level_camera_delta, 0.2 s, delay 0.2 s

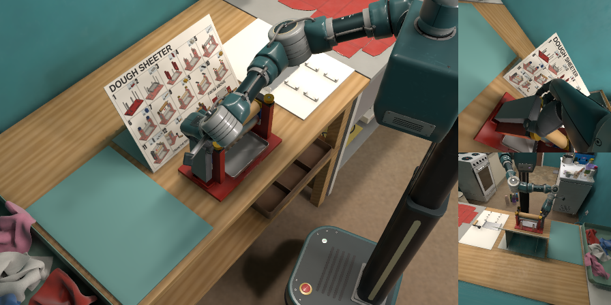R -73 1031 809, 15 97 21, -75 -3 66, 34, tips 15 14 124, 15 81 125, 7 45 63, -10 43 56, -22 42 51. Base. Camera 1220, 0 80 60, 100 0 0

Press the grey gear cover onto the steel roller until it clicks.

R501502500500500500485t504540488i505460488m500500500r500499500l500500500 B500500500
